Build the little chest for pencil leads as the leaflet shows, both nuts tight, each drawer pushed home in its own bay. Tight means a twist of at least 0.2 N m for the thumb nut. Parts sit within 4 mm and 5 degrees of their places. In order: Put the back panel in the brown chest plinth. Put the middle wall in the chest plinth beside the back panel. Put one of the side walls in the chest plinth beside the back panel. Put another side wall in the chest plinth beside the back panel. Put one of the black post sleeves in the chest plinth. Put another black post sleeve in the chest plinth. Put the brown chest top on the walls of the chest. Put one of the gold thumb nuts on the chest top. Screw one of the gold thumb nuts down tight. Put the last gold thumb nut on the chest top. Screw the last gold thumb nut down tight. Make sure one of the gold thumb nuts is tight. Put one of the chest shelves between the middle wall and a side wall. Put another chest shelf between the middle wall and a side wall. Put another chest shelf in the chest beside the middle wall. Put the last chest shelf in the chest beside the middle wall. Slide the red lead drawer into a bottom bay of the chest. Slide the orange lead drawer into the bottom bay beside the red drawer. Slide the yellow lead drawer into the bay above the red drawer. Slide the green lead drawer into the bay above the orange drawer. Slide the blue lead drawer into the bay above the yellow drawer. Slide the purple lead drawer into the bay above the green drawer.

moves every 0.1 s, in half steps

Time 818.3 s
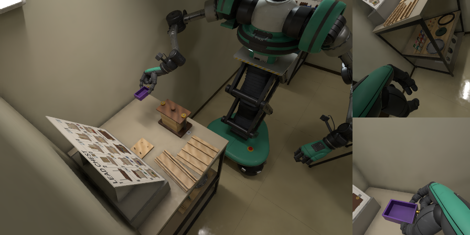C550 R449660430457570444423504564024t516520624i516573626m506545563r489543556l478542551e489625525 L628718356500600499598500518013t515467624i524439625m507439625r490460566l479461560e693656428

R567516518
R565514522
R563516525
R563516523
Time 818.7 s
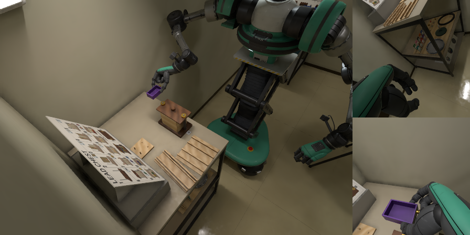C550 R463663435457570444423504564024t516520624i516573626m506545563r489543556l478542551e490626528 L628718356500600499598500518013t515467624i524439625m507439625r490460566l479461560e693656428

R565516522
R565514520 L500500500
R563516521e498496496
R563518521e493486489
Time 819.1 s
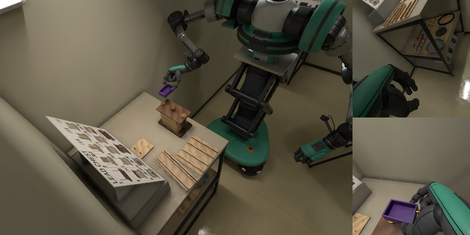C550 R478667440457570444423504564024t516520624i516573626m506545563r489543556l478542551e490627529 L628718356500600499598500518013t515467624i524439625m507439625r490460566l479461560e693656428

R557522519e492484485
R548530516e492484481
R540540511500498500500e491478475
R533552508500494498500e490474469
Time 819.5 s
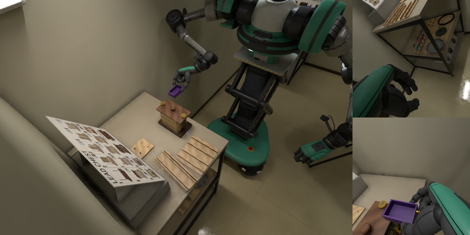C550 R489674443457570443423504563024t516520624i516573626m506545563r489543556l478542551e489624524 L628718356500600499598500518013t515467624i524439625m507439625r490460566l479461560e693656428

R522556501500492498500e490472463
R514558496502492500500e491476459
R505548491502492500500e493480461
R499536488502494498500e496484468
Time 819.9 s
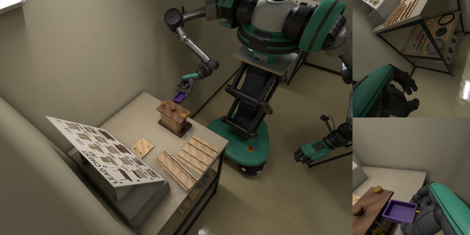C550 R492686443460570441419504559024t516520624i516573626m506545563r489543556l478542551e487618516 L628718356500600499598500518013t515467624i524439625m507439625r490460566l479461560e693656428

R494524487502494498500
R492510487500496500500
R495506491
hold
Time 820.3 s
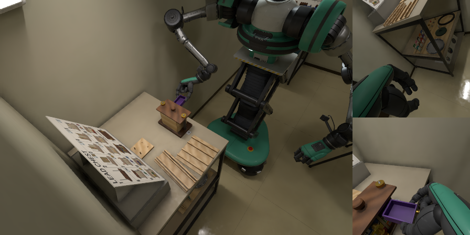C550 R491689440462570440418504557024t516520624i516573626m506545563r489543556l478542551e487618513 L628718356500600499598500518013t515467624i524439625m507439625r490460566l479461560e693656428

R500498498
hold
R500498500500498500500
hold
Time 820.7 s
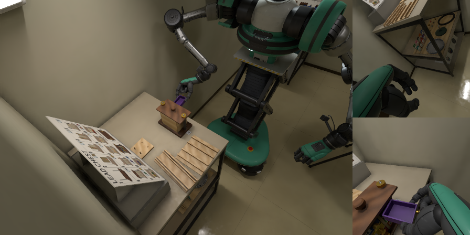C550 R491689440463570440417504556024t516520624i516573626m506545563r489543556l478542551e487618513 L628718356500600499598500518013t515467624i524439625m507439625r490460566l479461560e693656428

hold
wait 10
R498500498e499492492
R496500497498500500500
R496500497
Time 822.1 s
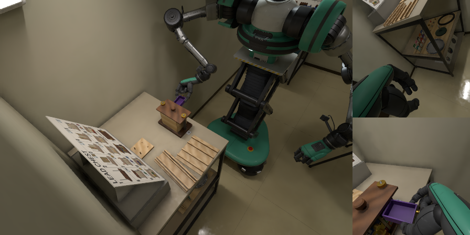C550 R490689439463570439417504556024t516520624i516573626m506545563r489543556l478542551e486617512 L628718356500600499598500518013t515467624i524439625m507439625r490460566l479461560e693656428

R496500497
R495498495
R497498494
R495500495
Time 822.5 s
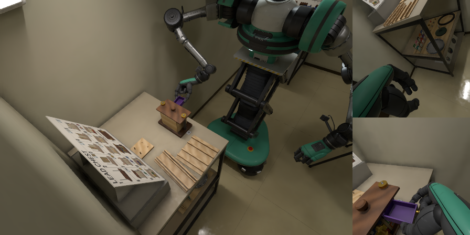C550 R489689438463570439417505556024t516520624i516573626m506545563r489543556l478542551e486617512 L628718356500600499598500518013t515467624i524439625m507439625r490460566l479461560e693656428

R496500497t501523494i502476493
R496500500
hold
hold
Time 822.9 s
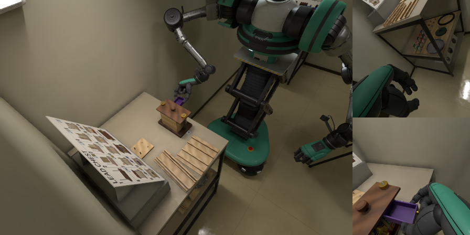C550 R488689438463570439417505556024t515520624i514573625m506545563r489543556l478542551e486617512 L628718356500600499598500518013t515467624i524439625m507439625r490460566l479461560e693656428

R498498500
R496498498
R498498496500502500500
R498500496500504500500
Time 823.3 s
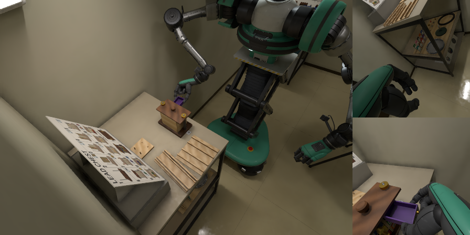C550 R488689437463570439417505556024t514520624i514573625m506545563r489543556l478542551e486616512 L628718356500600499598500518013t515467624i524439625m507439625r490460566l479461560e693656428

R497500494500504500500
R499500492500506500500
R499500492500508500500
R499500490500510500500
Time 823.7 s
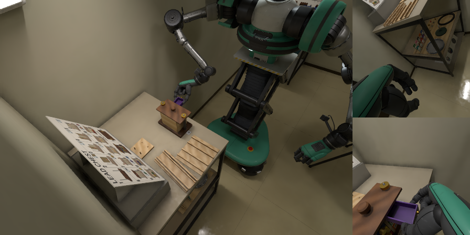C550 R488689436460570441420505560024t514520624i514573625m506545563r489543556l478542551e487617509 L628718356500600499598500518013t515467624i524439625m507439625r490460566l479461560e693656428

R501500490500510500500
R499500494
R500498496500502500500
hold
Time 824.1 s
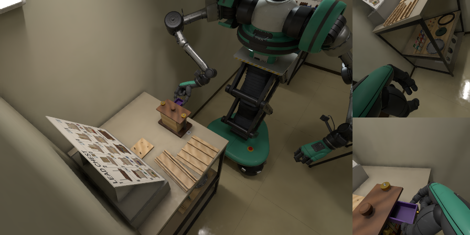C550 R487689434457570443423505563024t514520624i514573625m506545563r489543556l478542551e487618506 L628718356500600499598500518013t515467624i524439625m507439625r490460566l479461560e693656428

hold
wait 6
R498500498500502500500
R495500495
R493502491498504502500
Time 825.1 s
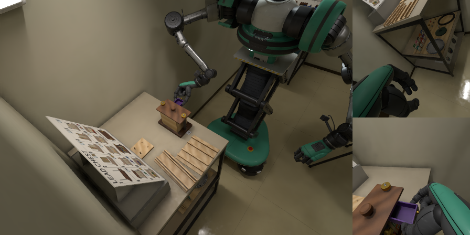C550 R487689434457570443423505564024t514520624i514573625m506545563r489543556l478542551e487618506 L628718356500600499598500518013t515467624i524439625m507439625r490460566l479461560e693656428

R492502487
R490500485
R488498487500502500500
R491498489
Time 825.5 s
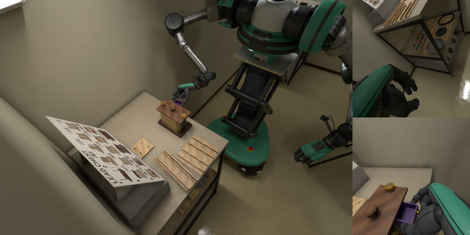C550 R485690431455569444425504566024t514520624i514573625m506545563r489543556l478542551e487619503 L628718356500600499598500518013t515467624i524439625m507439625r490460566l479461560e693656428

R493500491
R495500493
R495500495
hold
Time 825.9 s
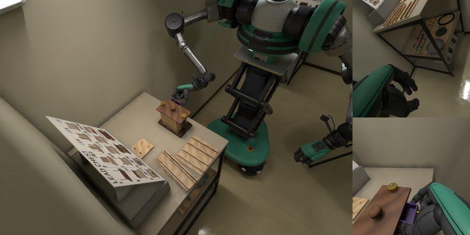C550 R483690429455569444425504566024t514520624i514573625m506545563r489543556l478542551e488619502 L628718356500600499598500518013t515467624i524439625m507439625r490460566l479461560e693656428

hold
hold
hold
hold
R500500502
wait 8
Rt500513498i502487498
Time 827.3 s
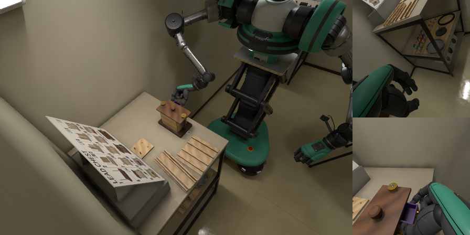C550 R483690429455569444425504566024t514520624i514573625m506545563r489543556l478542551e488619502 L628718356500600499598500518013t515467624i524439625m507439625r490460566l479461560e693656428

Rt500501500i500499500
Rt500499500i500501500
Rt500499500i500501500
Rt500499500i500502500
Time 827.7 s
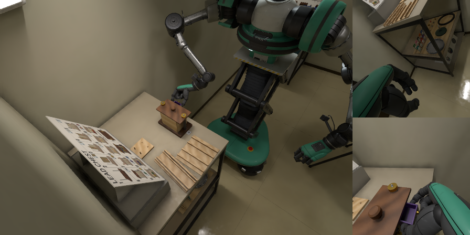C550 R483690429455569444425504566027t514517624i514575625m506545563r489543556l478542551e488619502 L628718356500600499598500518013t515467624i524439625m507439625r490460566l479461560e693656428

Rt500498500i500502500
Rt501497500i500503500
hold
Rm500499505r500498504l500498503
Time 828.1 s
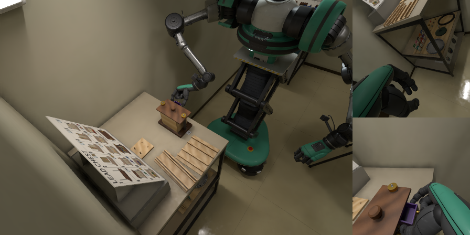C550 R483690429455569444425504566031t515515624i514578625m506545563r489543556l478542551e488619502 L628718356500600499598500518013t515467624i524439625m507439625r490460566l479461560e693656428

Rt501500500m500498507r500499503l500499503
Rt500501500i501500500m500498508r500498507l501498506
Rm500500506r500499504l501499503
R502500502m500501504l501498504
